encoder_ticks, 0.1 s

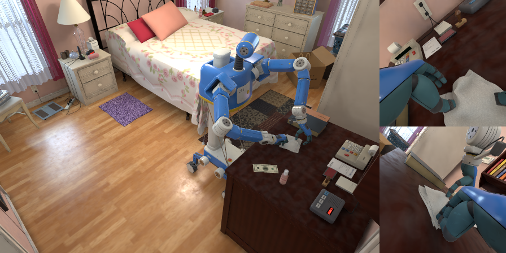R joints 61 64 -85 108 97 -3 -23, 542 -58 844, 21 38 -90, 43 79 44, 0, tips 21 44 80, 17 48 125, 6 44 75. L joints 109 35 -123 94 73 -38 100, 622 32 875, -10 -11 -99, -99 -8 11, 45, tips 15 -17 124, 21 -76 125, 4 -77 125. Torso joints 574. Base. Camera 1011 -1387 2121, -55 51 -66, 69 72 -2
2741,2773,1076,3280,3150,2018,1781,0,21,44,80,17,48,125,6,44,75,3284,2451,653,3112,2884,1614,3191,45,15,-17,124,21,-76,125,4,-77,125,574,0,0,2048

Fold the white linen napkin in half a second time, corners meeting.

2735,2771,1081,3278,3152,2015,1776,0,22,44,81,17,48,124,6,44,75,3271,2437,643,3103,2859,1625,3215,45,15,-16,124,21,-77,125,4,-77,125,575,0,0,2048
